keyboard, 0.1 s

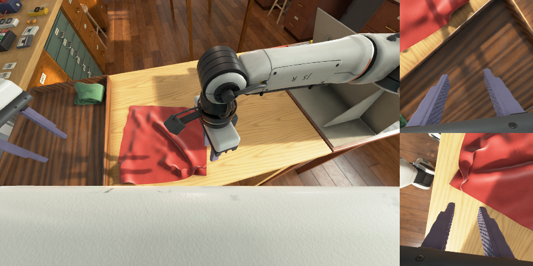R 32 406 179, 1 100 0, -35 0 94, 40. L -389 359 170, 0 100 0, -27 0 -96, 60. Base. Head 0 60. Camera 505, 0 87 50, 100 0 0

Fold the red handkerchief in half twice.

R> a1 f1
